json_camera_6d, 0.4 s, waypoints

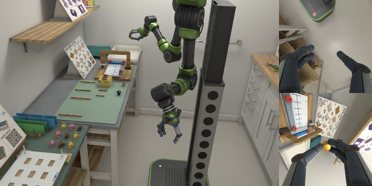R -66 -466 2171, -84 23 49, -52 -57 -63, 11, tips 0 -15 145, 12 15 146, -12 14 147. L 146 217 1297, -2 86 51, 72 37 -59, 59, tips 0 39 145, 12 -37 147, -12 -38 146. Base. Camera 949, 3 -89 -46
{"right": {"position": [-0.066, -0.466, 2.171], "rotation": [-0.134, 0.789, -0.600, -0.521, -0.571, -0.635], "gripper": 0.011, "thumb": [0.000, -0.015, 0.145], "index": [0.012, 0.015, 0.146], "middle": [-0.012, 0.014, 0.147]}, "left": {"position": [0.146, 0.217, 1.297], "rotation": [0.696, -0.354, 0.625, 0.718, 0.369, -0.590], "gripper": 0.059, "thumb": [0.000, 0.039, 0.145], "index": [0.012, -0.037, 0.147], "middle": [-0.012, -0.038, 0.146]}, "base": [0.000, 0.000, 0.000]}

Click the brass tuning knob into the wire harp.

{"right": {"position": [-0.045, -0.468, 2.234], "rotation": [0.430, 0.819, -0.381, -0.551, -0.096, -0.829], "gripper": 0.000, "thumb": [0.000, -0.005, 0.141], "index": [0.012, 0.009, 0.144], "middle": [-0.012, 0.005, 0.143]}, "left": {"position": [0.146, 0.216, 1.297], "rotation": [0.696, -0.354, 0.625, 0.718, 0.368, -0.590], "gripper": 0.059, "thumb": [0.000, 0.039, 0.145], "index": [0.012, -0.038, 0.147], "middle": [-0.012, -0.037, 0.146]}, "base": [0.000, 0.000, 0.000]}
